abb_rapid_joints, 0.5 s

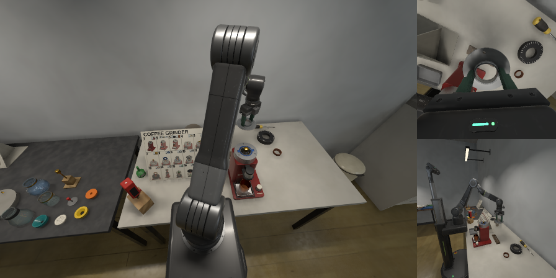R joints 23 43 74 0 62 -55, 547 -281 268, 0 0 -100, 52 -85 0, 57. Torso joints 535. Base. Camera -88 -8 817, 69 -6 -73, -8 -100 0
MoveAbsJ [23.4,43.3,74.0,0.0,62.3,-54.9], vmax, fine, tool0;
g_MoveTo 56.9;
Set_torso [534.7];
Set_base [0.0,0.0,0.0];

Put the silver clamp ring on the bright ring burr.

MoveAbsJ [25.3,30.0,89.9,0.1,59.6,-39.3], vmax, fine, tool0;
g_MoveTo 53.0;
Set_base [-0.1,-0.1,0.0];
